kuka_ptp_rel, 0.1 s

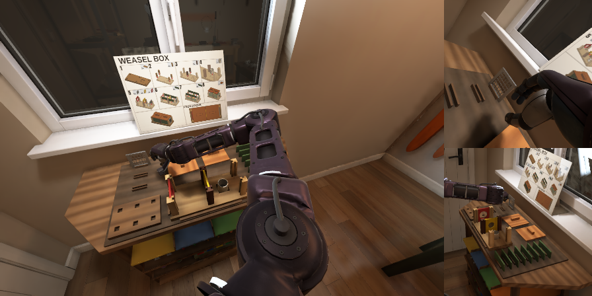R joints 84 73 -106 109 13 -40 86, 553 -324 127, 39 -3 -92, 92 -8 39, 22, tips 13 22 105, 19 57 105, 6 57 106, -8 33 55, -18 33 50. Torso joints 657. Base. Head -59 41. Camera 94 -76 587, 39 -65 -65, -86 -52 0

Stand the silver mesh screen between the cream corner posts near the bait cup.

PTP_REL {A1 -1.62, A2 -4.94, A3 1.50, A4 -3.72, A5 -1.47, A6 -6.04, A7 3.45}
GRIP(22.2)
